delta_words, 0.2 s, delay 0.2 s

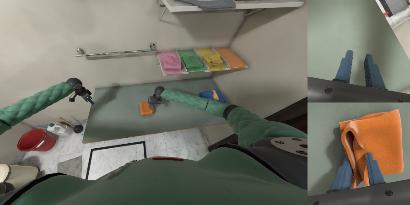R -20 800 518, -34 94 -5, -93 -34 -15, 26. L -519 703 497, 6 100 1, -75 4 66, 22. Base. Head -9 54. Camera 1602, 0 82 58, 100 0 0

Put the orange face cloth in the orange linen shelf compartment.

R right 16 up 34 away 3 tipaway 1 tipright 7 L right 1 B500500500 E500499
